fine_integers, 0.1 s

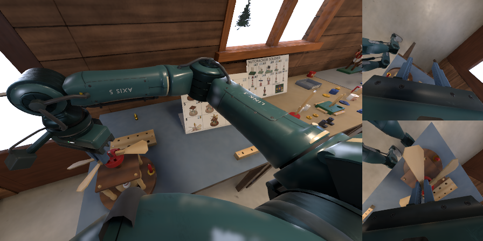R 346 121 239, 1 2 -100, 52 85 2, 8. L 327 469 285, 0 -1 -100, 89 45 0, 51. Base. Head -20 43. Camera 107 -28 548, 68 -25 -69, -34 -94 0
34551,12090,23900,8454,30211,292,820,32683,46898,28489,16434,26767,-95,5051,0,0,0,-3501,7581

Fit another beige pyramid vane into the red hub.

34552,12104,23360,8587,30169,290,574,32693,46901,28477,16435,26766,-93,5051,-7,-25,2,-3530,7581
